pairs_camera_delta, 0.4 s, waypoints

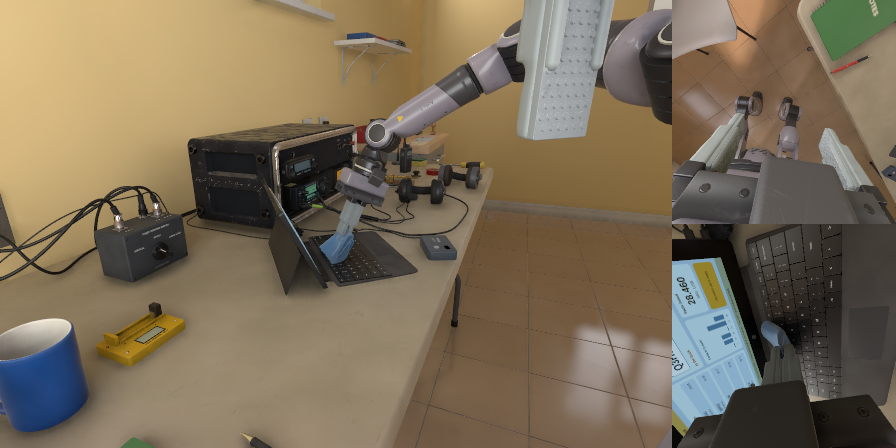R 19 12 826, -37 91 20, 89 28 37, 3. L 106 -31 109, 2 95 33, -34 -30 89, 94. Camera 1095, -2 -95 -33

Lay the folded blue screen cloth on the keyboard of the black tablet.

R: position x=+26 y=+24 z=+17 rotation rx=-1.5 ry=-1.4 rz=+4.4 grip=-3 | L: position x=+0 y=+0 z=+0
